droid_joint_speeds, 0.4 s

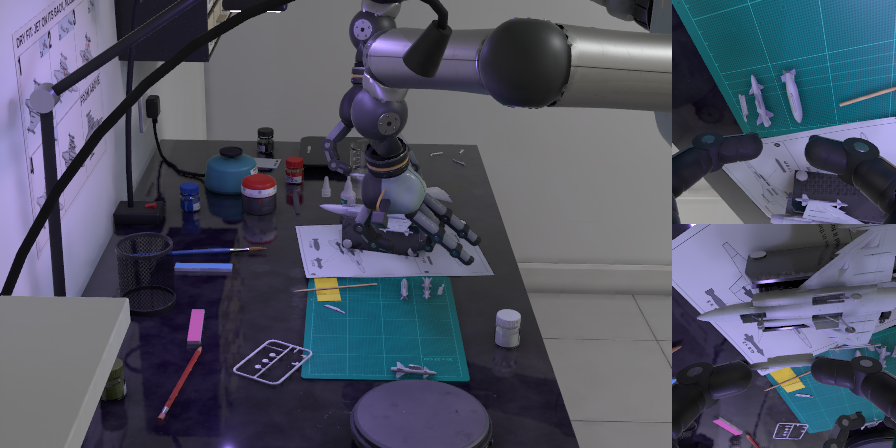R joints 104 41 -106 99 -66 15 -13, 566 -155 870, 5 28 -96, -96 28 3, 34, tips 0 -28 129, 23 89 139, 0 24 130, -23 88 140. L joints 99 21 -106 91 -70 22 -38, 509 42 830, -19 -18 -97, 93 -34 -12, 24, tips 0 22 129, 23 -102 129, 0 -20 131, -23 -102 129. Torso joints 633. Base. Camera 609 1398 1476, 0 -91 -41, -100 -1 1

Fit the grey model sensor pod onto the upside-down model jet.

[-0.13, 0.02, -0.06, -0.04, 0.11, -0.09, -0.08, 0.85, 0.000, 0.000, 0.000, 0.000, 0.000, 0.000, 0.000, 0.000, 0.000, 0.000, 0.000, 0.000, 0.05, -0.31, -0.31, -0.01, 0.01, -0.16, 0.85, 0.81, 0.000, 0.000, 0.000, 0.000, 0.000, 0.000, 0.000, 0.000, 0.000, 0.000, 0.000, 0.000, 0.000, 0.000, 0.000, 0.000]
